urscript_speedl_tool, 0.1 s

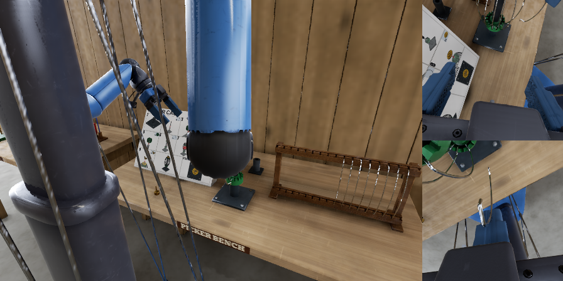R 21 320 630, 1 100 0, 69 0 -73, 1. L -151 252 812, 64 74 -21, -32 0 -95, 94. Base. Camera 1309, -1 40 92, 100 3 0

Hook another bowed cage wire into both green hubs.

speedl(in_tool([0.023, -0.130, -0.002, -0.03, -0.01, 0.16]), a=5) # right
rq_move(255) # right
speedl(in_tool([0.000, 0.000, 0.000, 0.00, 0.00, 0.00]), a=5) # left
rq_move(0) # left
set_base([0.000, 0.000, 0.00])
